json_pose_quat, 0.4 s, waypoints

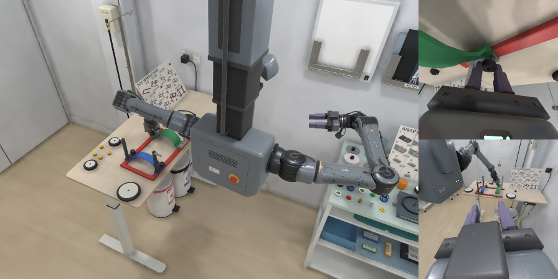R 396 -223 1304, -31 94 -14, 93 33 17, 44. L 266 714 937, 34 37 -86, -74 67 0, 28. Base. Camera -876 -412 2228, 64 39 -66, 51 -86 -1
{"right": {"position": [0.396, -0.223, 1.304], "rotation": [0.495, -0.391, -0.648, -0.427], "gripper": 0.044}, "left": {"position": [0.266, 0.714, 0.937], "rotation": [0.238, -0.392, 0.882, 0.105], "gripper": 0.028}, "base": [0.000, 0.000, 0.000]}

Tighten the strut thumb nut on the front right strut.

{"right": {"position": [0.396, -0.224, 1.304]}, "left": {"position": [0.267, 0.714, 0.937], "rotation": [0.257, -0.100, 0.961, 0.029], "gripper": 0.022}}
